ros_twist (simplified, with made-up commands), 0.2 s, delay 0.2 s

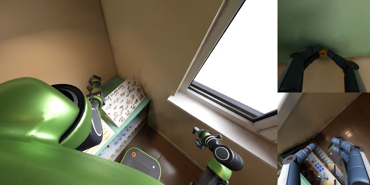R 400 -241 982, 26 -1 -97, -75 -63 -19, 41, tips 0 -30 145, 12 28 147, -12 29 147. L 438 776 820, 14 24 -96, -87 49 0, 16, tips 0 17 145, 12 -15 146, -12 -17 147. Base. Camera 99 36 1655, 54 28 -79, 46 -89 0

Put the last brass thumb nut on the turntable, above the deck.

right_twist: {linear: {x: 0.000, y: 0.000, z: 0.000}, angular: {x: 0.00, y: 0.00, z: 0.00}}
right_gripper: {position: 0.042}
right_thumb: {thumb_x: 0.000, thumb_y: 0.000, thumb_z: 0.000}
right_index: {index_x: 0.000, index_y: 0.000, index_z: 0.000}
right_middle: {middle_x: 0.000, middle_y: 0.000, middle_z: 0.000}
left_twist: {linear: {x: 0.015, y: -0.047, z: 0.097}, angular: {x: -0.19, y: 0.26, z: -0.14}}
left_gripper: {position: 0.000}
left_thumb: {thumb_x: 0.000, thumb_y: 0.005, thumb_z: 0.002}
left_index: {index_x: 0.000, index_y: 0.000, index_z: 0.000}
left_middle: {middle_x: 0.000, middle_y: 0.000, middle_z: 0.000}
cmd_vel: {linear: {x: 0.000, y: 0.000}, angular: {z: 0.00}}
